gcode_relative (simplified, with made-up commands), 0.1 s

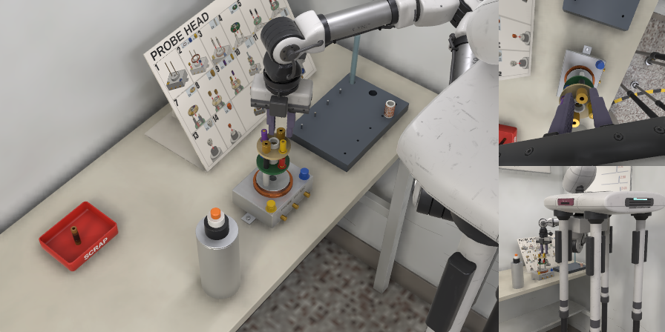R 603 20 190, 0 0 -100, -82 -57 0, 25. Base. Camera -97 766 1258, 48 -45 -76, -70 -72 -1

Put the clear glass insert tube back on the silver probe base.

G91 G1 X2.0 Y-6.8 Z7.5 A0.0 B0.0 C0.4 S27.6
